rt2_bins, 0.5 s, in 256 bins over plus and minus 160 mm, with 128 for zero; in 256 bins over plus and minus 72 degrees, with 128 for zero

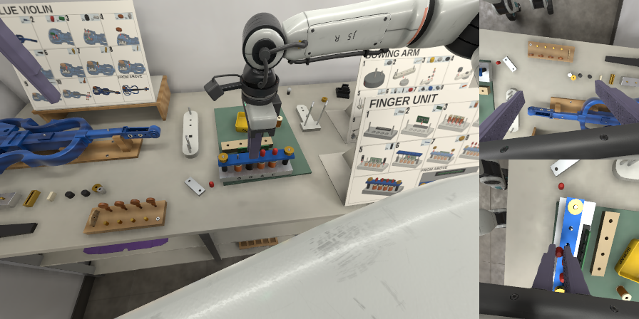R 413 -176 137, 1 0 -100, 97 -25 1, 14. L 483 219 346, 0 0 -100, 0 100 0, 128. Base. Head -22 53. Camera 139 -28 510, 56 -22 -80, -37 -93 0

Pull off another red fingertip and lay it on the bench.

0 82 136 66 128 128 128 236 128 128 128 128 128 128 0 128 128 128 128 128
